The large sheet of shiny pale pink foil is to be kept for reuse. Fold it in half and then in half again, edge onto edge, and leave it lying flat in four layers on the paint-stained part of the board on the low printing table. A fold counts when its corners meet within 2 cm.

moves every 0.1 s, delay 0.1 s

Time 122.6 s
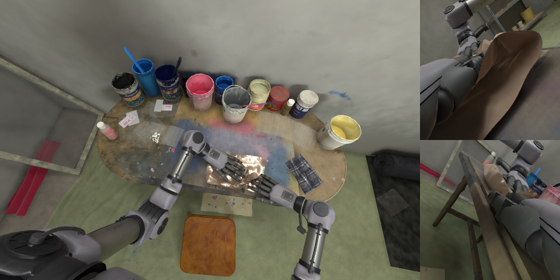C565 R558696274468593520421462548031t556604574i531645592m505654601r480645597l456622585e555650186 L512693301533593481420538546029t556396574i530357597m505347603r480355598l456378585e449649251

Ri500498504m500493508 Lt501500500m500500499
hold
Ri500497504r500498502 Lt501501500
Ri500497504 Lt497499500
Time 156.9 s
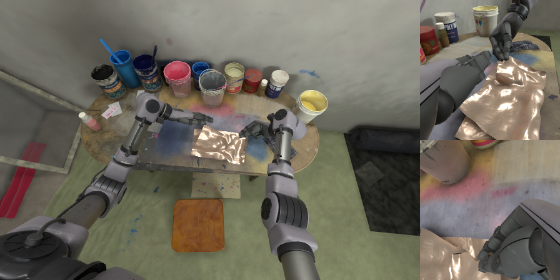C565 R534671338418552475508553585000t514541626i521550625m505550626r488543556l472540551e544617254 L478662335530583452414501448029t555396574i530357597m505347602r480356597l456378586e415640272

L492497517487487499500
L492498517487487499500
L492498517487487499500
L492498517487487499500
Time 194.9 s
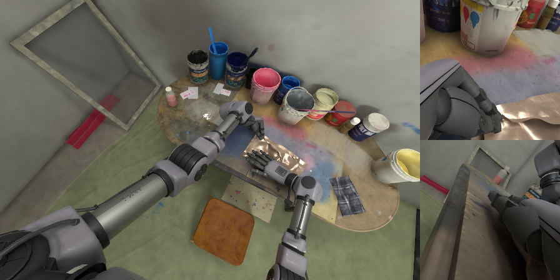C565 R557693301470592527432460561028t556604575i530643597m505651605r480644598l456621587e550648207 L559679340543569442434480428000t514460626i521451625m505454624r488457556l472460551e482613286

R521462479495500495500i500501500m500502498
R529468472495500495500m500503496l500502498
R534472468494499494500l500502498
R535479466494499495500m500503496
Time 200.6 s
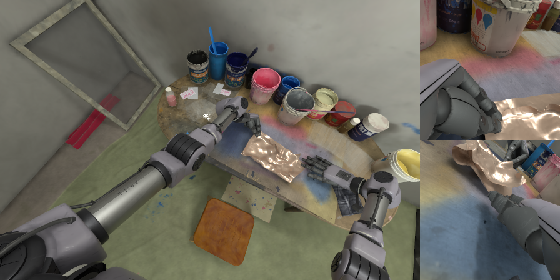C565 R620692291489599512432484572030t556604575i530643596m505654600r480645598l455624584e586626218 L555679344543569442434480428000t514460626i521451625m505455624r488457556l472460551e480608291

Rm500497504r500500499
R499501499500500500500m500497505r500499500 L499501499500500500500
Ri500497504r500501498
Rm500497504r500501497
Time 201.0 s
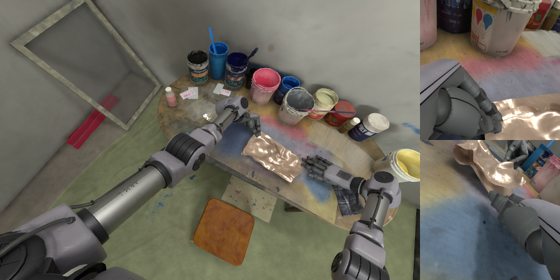C565 R619691291489599513432483572029t556604575i530642598m505654601r480643600l455624584e587626218 L555679344543569442434480428000t514460626i521451625m505455624r488457556l472460551e480607291

Ri500499502
Rm500497504r500502496 L499501499
Ri500500501m500497503r500502495
Rr500503495
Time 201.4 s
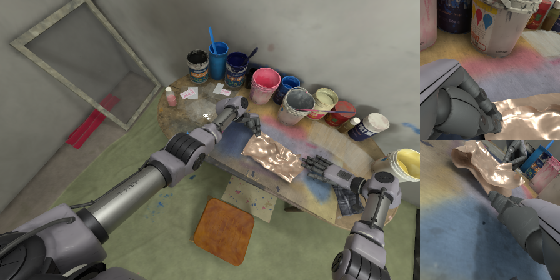C565 R619691292488598513432482571028t556604575i530642599m505653603r480643600l455624584e587626218 L555679344543569442434480427000t514460626i521451625m505455624r488457556l472460551e480607292

Rm500496504r500503495
Ri500501499m500498502r500501499
Ri500501498r500500501
Ri500502497r500499502
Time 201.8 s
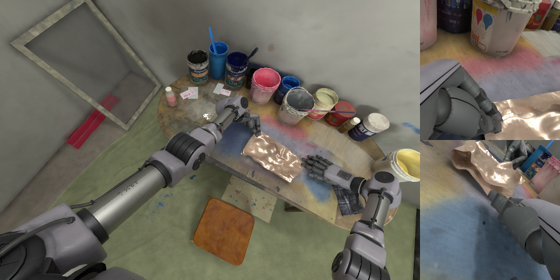C565 R619691292489598513432482572029t556604575i530642598m505653602r480646595l455624584e587626218 L555679344543569442434480428000t514460626i521451625m505455624r488457556l472460551e480607292

hold
Ri500501498
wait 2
Ri500501497
R500493498i500502496
R500478497i500502495 L499500498
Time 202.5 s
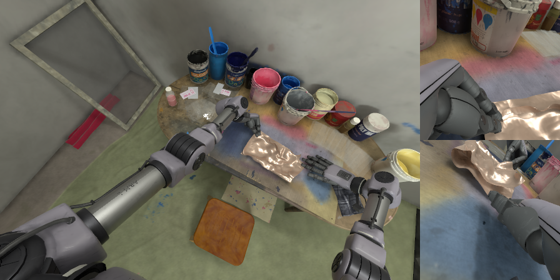C565 R619691292489598513432483572029t556604575i530642598m505653602r480645597l455624584e587626218 L555679344543569442434480428000t514460626i521451625m505455624r488457556l472460551e480607292

R498465498i500502496m500500499 L500499498
R494458498i500502497m500502498 Lt503477491i499511495m500506496
R486460501500498500500i500500501 Lt502483494i499508497m500504498
R475468505500496500500 L500499501t502485495i499507498m500503499
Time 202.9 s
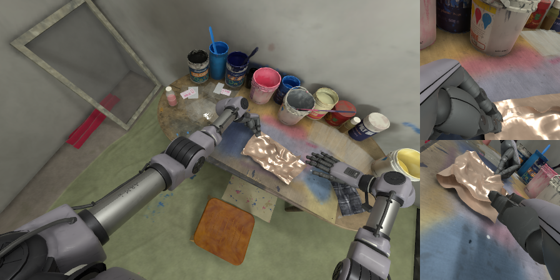C565 R619679291490599512432484572029t556604575i530644595m505652603r480645597l455624584e587628212 L555679343543569441434480428000t514460626i521451625m505455624r488457556l472460551e480610290

R465483508500495501500
R459498510500495501500
R464515509499496501500
R474529508
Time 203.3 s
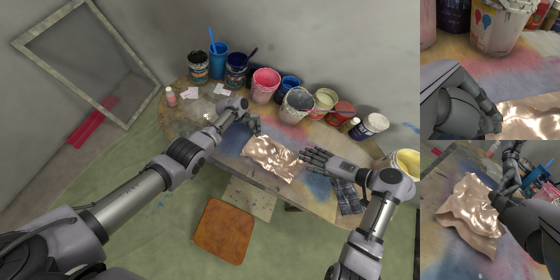C565 R606670294489599512428484567030t556604575i530644597m505653602r480645597l455624584e582633211 L555679343543569442434480428000t514461626i521451625m505455625r488457556l472460551e480610290

R486534504500499500500
R495531500
R502525498
R504520498
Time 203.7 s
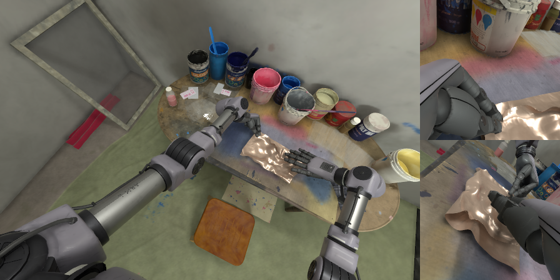C565 R598683296488599511426484566030t556604575i530643597m505653602r480645597l455624584e575637213 L555679343543569442434480428000t514461626i521451625m505455625r488457556l472460551e480610290

R504515498
R504514497
R506512494
R508510492
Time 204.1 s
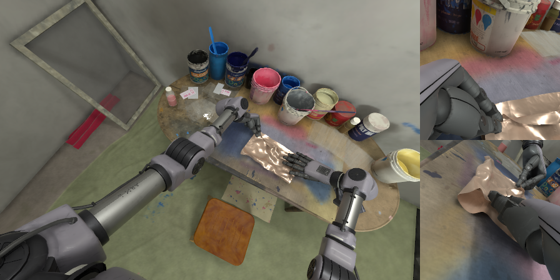C565 R600690295488599511426484566030t556604575i530644597m505654602r480645597l455624584e575636214 L555679343543569442434480428000t514461626i521451625m505455625r488457556l472460551e480610290

R510509490r500499501
R511506489i500497503m500496504
R511505487i499496504r500498503
R510504487i499496504m500494507
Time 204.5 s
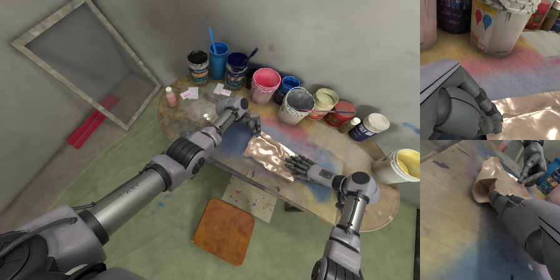C565 R603692292488598513427482565033t556604575i531646594m505657597r480646596l455624584e578635212 L555679343543569442434480428000t514461626i521451625m505455625r488457556l472460551e480610289

R510504487i499496505m500493508r500497503
R510504488m500492509r500496504
R511504487i499495506m500492509 Lt502483495
R511504486m500491510 Lt502481494i499508497m500505497
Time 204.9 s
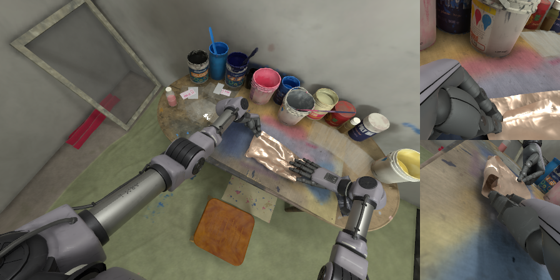C565 R607692288487598513427482566032t556604575i531645595m505657597r480646596l455624584e580635210 L555679343543569442434480428000t514461626i521451625m505454625r488457556l472460551e480611289

R511505486m500491511 Lt502479492i499509496
R511505486i499495506m500490511r500496504 Lt503477492i499510496m500507496
R509505488 Lt503476491i499512495m500508495
Ri499494506m500489512 Lt503474489i499513494m500509494
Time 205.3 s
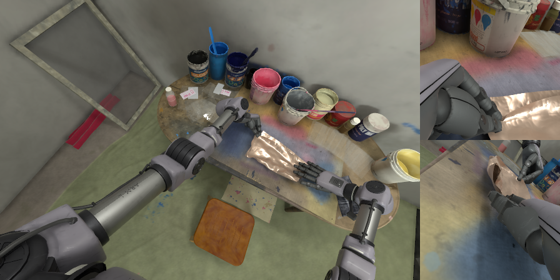C565 R611692285487598514427481565031t556604575i530644595m505656598r480645597l455624584e583633207 L555679343543569441434480428000t515460626i521450625m505454625r488457556l472460551e480611289

Ri499494506m500489512
Rm500488512r500497503
Rm500488513 Lt503475490
Ri499495506m500487513
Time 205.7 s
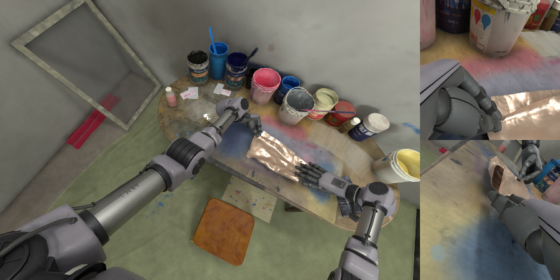C565 R612692284487598514427481565030t556604575i530643597m505655599r480644598l455624584e584633207 L555679343543569441434480428000t515459625i521450625m505454625r488457556l472460551e480611289

Rr500498503
Rm500487513
Rm500486513
Rm500486513r500499502
Ri499496504m500486513
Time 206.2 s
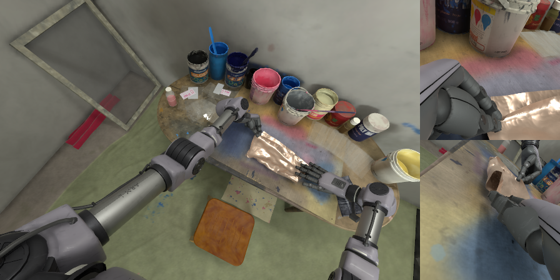C565 R612692284486598514427480565030t556604575i530643598m505655600r480644599l455624584e584633207 L555679343543569441434480428000t515459626i521450625m505454625r488457556l472460551e480611289

Rm500486514r500499501 L499498499t502481493i499508497m500504497r500501502l500501501
L500495498t501498497i500495500m500491499r500501505l500501504
L500495497t500512499i501490499m500481500r500503507l501502508
Rm500486514r500498502 L500495498t500516499i502483499m500480500r500501507
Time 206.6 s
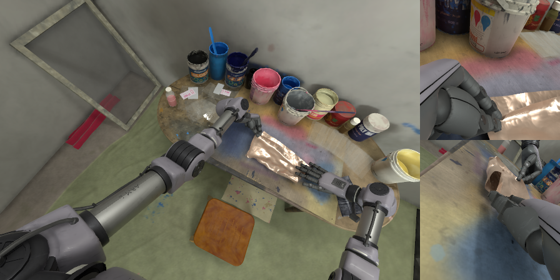C565 R612692284486598515427480565029t556604575i530642598m505654601r480643599l455624584e584633207 L555678343543569442434480428000t515458625i521448626m505452625r488458558l472461552e480613288

Rr500498501 L500496498t500517500i502484500m500484501r500501505
Ri500498502 L501497498t500508500i501491501m500494501r500501504l500500502
Rm500486513r500499500 L500498498t500502500
Rr500502495 L499497499i500501500m500501500
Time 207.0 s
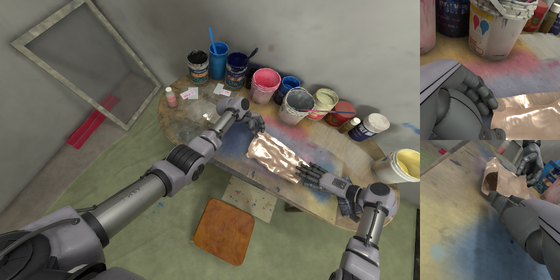C565 R612692284486598515427480565029t556604575i530641599m505654602r480643600l455624584e584633206 L555676343543569442434480427028t515475624i522431625m505431625r489459565l473462559e480615286

Ri500499501r500499498 L497491504
Rr500501495 L494484509i500501500
Ri500499501r500502497 L488476512
Rm500485514r500500501 L481472512
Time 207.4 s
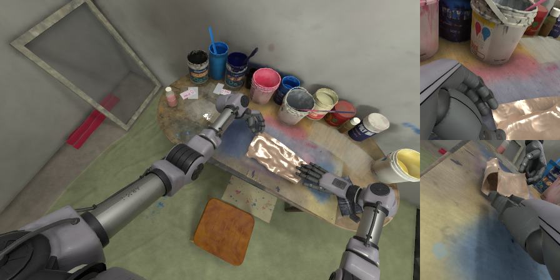C565 R612692284486598515427480565029t556604575i530642598m505654601r480642598l455624584e584633207 L554672345543569442434480428027t515474624i522432625m505432625r489460566l473462559e479615287

Ri500499501r500500502 L471472509
Rm500484515r500498503 L463476505
Rr500500501 L460484502
Ri500500501r500501500 L461490500
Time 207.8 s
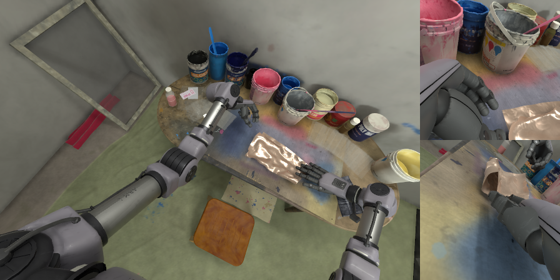C565 R612692283486598514427480565029t556604575i530642598m505654601r480644598l455624584e584633207 L543660350543569442434480427027t515474624i522433626m505432625r489460566l473462559e472621286

L470496498
Rm500483515 L479499497
Ri500500499 L491500497
Ri500501498m500483516 L496501498
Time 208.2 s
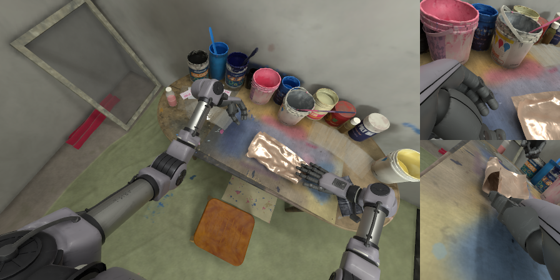C565 R612692283486598515427480565030t556604575i530643598m505654601r480645598l455624584e584633207 L531658350543569442434480427027t515474624i522433626m505432625r489460566l473462559e465627284

Ri500501499
Ri500499500m500483516
Ri500499501
Rm500482517
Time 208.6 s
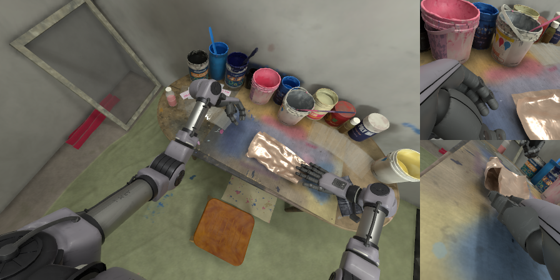C565 R612692283486598514427480565030t556604575i530644597m505655600r480645598l455624584e584633207 L530658349543569442434480428027t515474624i522433626m505432625r489460566l473462559e464628284

hold
Rm500481517 L499501498
hold
Rm500481517
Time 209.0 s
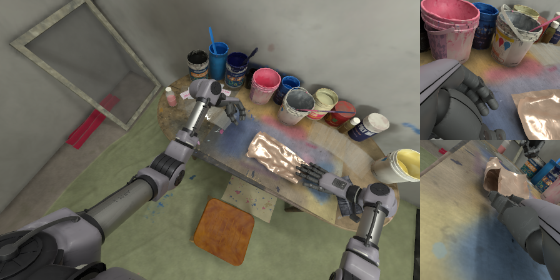C565 R612692283486598515427480565030t556604575i530643597m505654601r480645598l455624584e584633207 L530658349543569442434480428027t515474624i522433626m505432625r489460566l473462559e464628284

Rm500481517
hold
hold
Rm500481517
R499507496
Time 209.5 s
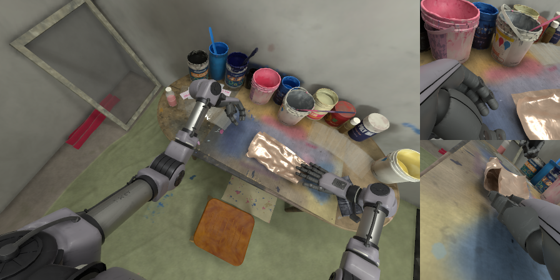C565 R612692284486598515427480565030t556604575i530643597m505654601r480645598l455624584e584633207 L529658349543569442434480428027t515474624i522433626m505432625r489460566l473462559e464628284

R497507498 B500498498
R494507501496499497500m500480517 B500496497
R491507503 B500494496
R489507505496499497500 B500492494
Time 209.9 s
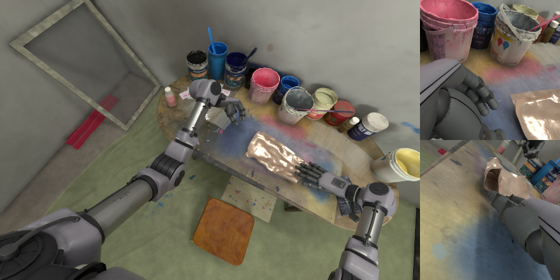C565 R611692285486598515427480565029t556604575i530643597m505654601r480645598l455624584e584633207 L529658349543569442434480428027t515474624i522433626m505432625r489460566l473462559e464628284

R486507506496499497500m500481517 B500490493
R484507508495498497500 B500489492
R482507510495498497500 B500487491
R480507512496498497500 B499486489
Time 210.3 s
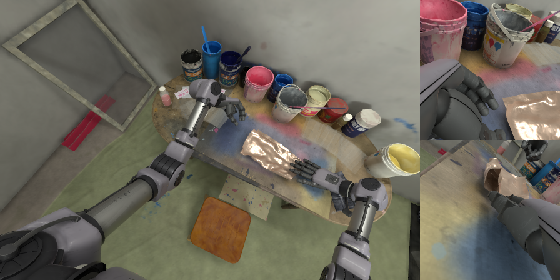C565 R606692289486598515425480563029t556604575i530643597m505654601r480645598l455624584e580634210 L530658349543569442434480428027t515474624i522433626m505432625r489460566l473462559e464628284

R478507513496498497500 B499485489
R477507513496498497500 B500485488
R476507513496498497500 B500484488
R475507514496497496500 B500484488
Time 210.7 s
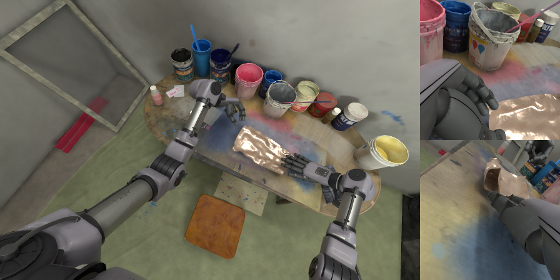C565 R597692295485598514423479561029t556604575i530643597m505654602r480645598l455624584e575635215 L530658349543569442434480428027t515474624i522433626m505432625r489460566l473462559e464628284

R475507513496497496500 B500483488
R475507513 B500483488
R475507513496498497500m500480518 B499484488
R476507512496498496500 B499485488
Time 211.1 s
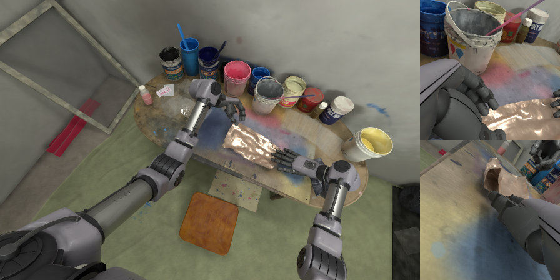C565 R587692302484598514421479558029t556604575i530643597m505654602r480645598l455624584e569636221 L530658349543569442434480428027t515474624i522433626m505432625r489460566l473462559e464628284

R477507511496498496500 B500485488
R478507510496498497500 B500486489
R480507509496498497500 B500487490
R483507507496498496500 B500489492
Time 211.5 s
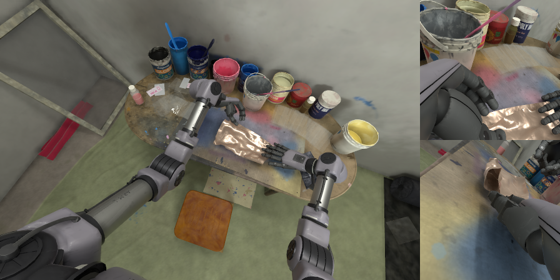C565 R578692309484598513419479555029t556604575i530643597m505653602r480645598l455624584e563636226 L529658349543569442434480428027t515474624i522433626m505432625r489460566l473462559e464628284

R484507506m500480517 B500490493
R487507504496499496500 B500492494
R490508502 B500494495
R492507501 B500495496
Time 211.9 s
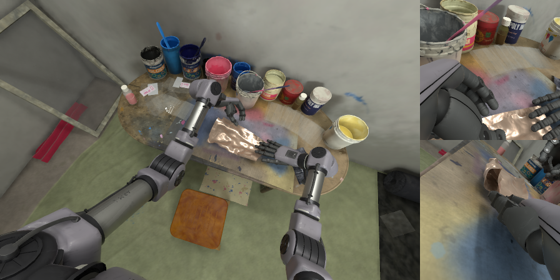C565 R571692313484598513418479553029t556604575i530643597m505653602r480645598l455624584e559635230 L530658349543569442434480428027t515474624i522433626m505432625r489460566l473462559e464628284

R495508499m500481516
R498508497496500496500
hold
hold
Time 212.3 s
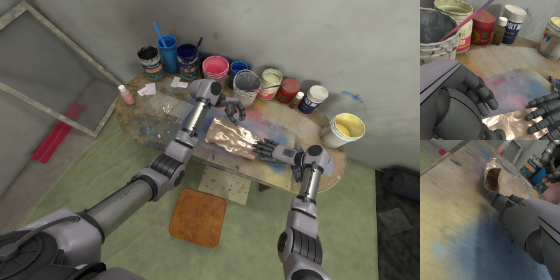C565 R569692314484598513417479553029t556604575i530643597m505653602r480645598l455624584e557635231 L530658349543569442434480428027t515474624i522433626m505432625r489460566l473462559e464628284

hold
R499501499500500500500
Rm500482515 L499501499
Rm500486512 L502508499497497502500
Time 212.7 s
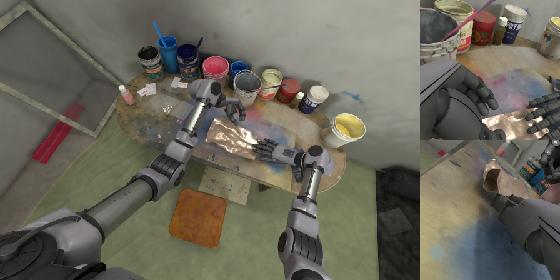C565 R569691314482597514418477552027t556604575i530643597m505649606r480645598l455624584e558635230 L529658349543569442434480428027t515474624i522433626m505432625r489460566l473462559e464628284

R501503497m500489509 L505518499493493504500
Rm500491508 L506524498491491505500
Rm500492507 L505525498490490505500
Rm500494506 L504528499491490505500
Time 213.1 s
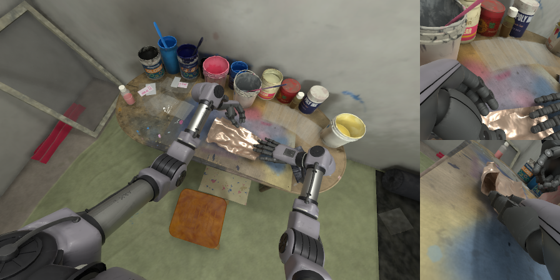C565 R569691314482597515418476552026t556604575i530643597m505647608r480645598l455624584e558635230 L531664349545566439441471425027t515474624i522433626m505432625r489460566l473462559e465627284

R500504498m500494505 L502530499492491504500
Rm500495505 L499525496494494502500
Rm500496504 L496518493497497501500
Rm500496504 L496509495
